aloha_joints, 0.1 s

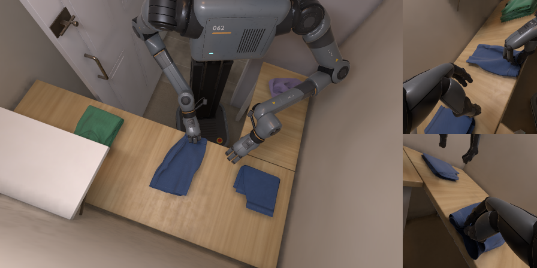R joints -39 25 -38 103 -66 -22 83, 293 -119 833, 20 9 -98, 98 7 21, 0, tips 17 38 123, 24 53 123, 6 55 123, -13 52 121. L joints 18 51 -63 123 29 -46 18, 404 42 944, -2 -2 -100, -56 83 0, 59, tips 17 -9 124, 27 -84 125, 6 -85 125, -16 -85 121. Torso joints 834. Base. Camera 634 -218 1887, -32 11 -94, 11 99 8
[0.315, 0.898, -1.097, 2.145, 0.500, -0.800, 0.315, 0.62, 0.017, -0.009, 0.124, 0.027, -0.084, 0.125, 0.006, -0.085, 0.125, -0.016, -0.085, 0.121, -0.688, 0.435, -0.660, 1.803, -1.145, -0.388, 1.448, 0.00, 0.017, 0.038, 0.123, 0.024, 0.053, 0.123, 0.006, 0.055, 0.123, -0.013, 0.052, 0.121, 0.834, 0.000, 0.000, 0.000]

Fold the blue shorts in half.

[0.315, 0.898, -1.098, 2.144, 0.500, -0.800, 0.314, 0.62, 0.017, -0.009, 0.124, 0.027, -0.084, 0.125, 0.006, -0.085, 0.125, -0.016, -0.084, 0.121, -0.689, 0.455, -0.693, 1.868, -1.049, -0.467, 1.359, 0.00, 0.018, 0.047, 0.120, 0.024, 0.050, 0.122, 0.006, 0.054, 0.123, -0.013, 0.052, 0.121, 0.834, 0.000, 0.000, 0.000]
